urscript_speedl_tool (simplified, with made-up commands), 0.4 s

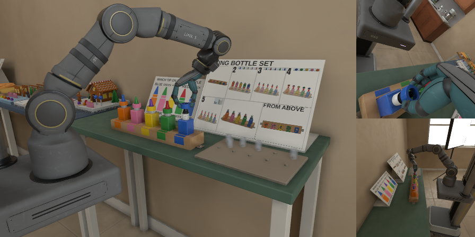R 17 189 827, 0 100 0, -99 0 16, 26, tips 13 20 104, 20 58 105, 5 58 105. Base. Camera 329, -1 28 96, 100 4 0

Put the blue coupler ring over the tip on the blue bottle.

speedl(in_tool([-0.002, 0.001, 0.030, -0.01, -0.01, -0.47]), a=5)
rq_move(220)
set_thumb([0.000, 0.000, 0.000])
set_index([0.000, 0.000, 0.000])
set_middle([0.000, 0.000, 0.000])
set_base([0.000, 0.000, 0.000])
